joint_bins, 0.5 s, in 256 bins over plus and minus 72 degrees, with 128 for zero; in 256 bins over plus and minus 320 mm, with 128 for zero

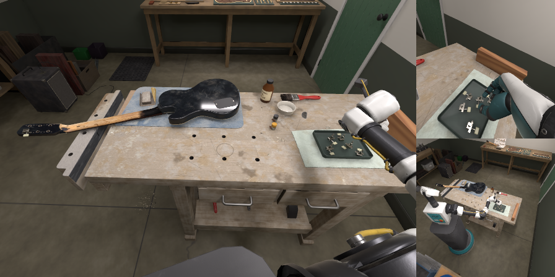R joints -1 67 80 28 -70 106, 388 -732 142, 34 -5 -94, -16 -99 0, 7, tips 15 31 124, 16 63 126, 6 44 74, -10 41 65, -21 39 59. Torso joints 461. Base. Head -18 48. Camera 64 -33 662, 64 -20 -74, -31 -95 -1

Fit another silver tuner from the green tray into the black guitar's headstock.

128 128 128 128 128 128 19 128 128 128 128 128 128 128 128 128 128 128 128 128 128 128 128 122 116 126 128 128
